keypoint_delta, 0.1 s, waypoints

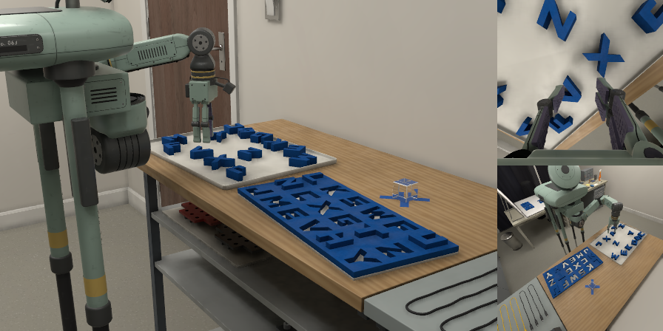R -126 437 1685, 0 100 -1, -26 -1 -97, 53. Base. Camera 517, -1 30 95, 100 2 0

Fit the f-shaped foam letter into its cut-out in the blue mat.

R447500542528501486471501516 B500500500
